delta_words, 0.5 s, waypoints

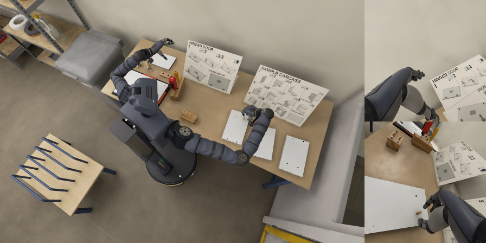R 309 1214 545, 2 100 1, -61 1 79, 15, tips 15 26 125, 15 68 126, 7 43 74, -10 40 66, -22 39 59. L -203 968 969, 62 74 26, -48 62 -62, 96, tips 15 12 123, 21 -106 124, 4 -106 125, -13 -107 122, -28 -104 102. Base. Camera 1282, -10 91 40, 99 11 0

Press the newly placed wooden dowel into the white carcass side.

R right 8 down 3 near 7 tipleft 1 close 1t500500500i500500500m500500499r500501499l500500501 L right 0
